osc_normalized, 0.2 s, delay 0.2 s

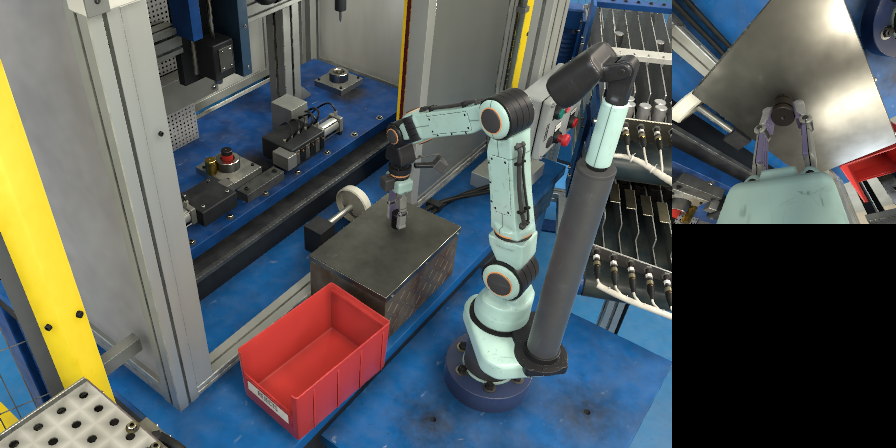R 152 -250 163, 0 0 -100, -36 93 0, 25. Camera 391 811 1017, -8 -77 -63, -99 10 0

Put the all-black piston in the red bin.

[0.104, 0.145, 0.117, 0.001, 0.000, 0.121, 0.64]
